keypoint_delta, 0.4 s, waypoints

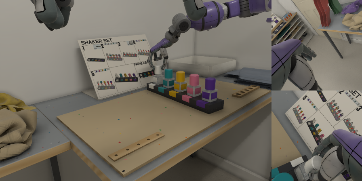R 98 196 981, 0 100 0, -91 0 41, 29, tips 15 26 124, 24 68 125, 7 70 125, -10 40 63. L -5 -13 188, 0 100 -1, 99 0 14, 96, tips 15 12 123, 21 -106 124, 4 -106 125, -13 -107 122. Base. Camera 318, -2 30 95, 100 5 0

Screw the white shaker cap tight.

R499501501466500488533500511t502517496i499491498m499491497r500500495 L500500500 B500500500
